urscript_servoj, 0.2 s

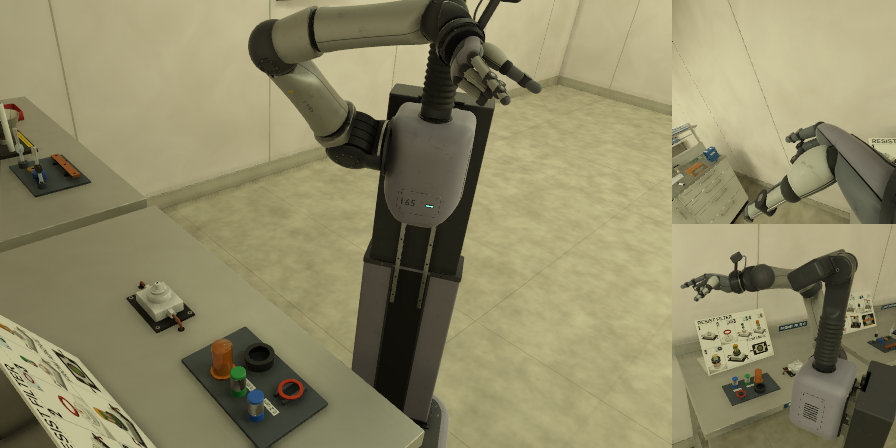R joints 143 31 93 108 77 64 -38, 422 113 598, 40 84 -36, 91 -40 6, 61, tips 13 -11 103, 13 89 104, 5 37 63, -8 34 56. Torso joints 833. Base. Camera 1086 56 776, -83 -20 -52, -27 96 7
servoj([2.5012, 0.5357, 1.6289, 1.8857, 1.3526, 1.1155, -0.6556])
rq_move(62)
set_thumb([0.013, -0.011, 0.103])
set_index([0.013, 0.089, 0.104])
set_middle([0.005, 0.037, 0.063])
set_ring([-0.008, 0.034, 0.056])
set_torso([0.833])
set_base([0.000, 0.000, 0.0000])

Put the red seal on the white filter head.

servoj([2.4579, 0.4683, 1.5441, 1.9256, 1.3487, 1.1539, -0.4986])
rq_move(63)
set_thumb([0.013, -0.010, 0.103])
set_index([0.014, 0.089, 0.104])
set_base([0.000, 0.000, 0.0003])
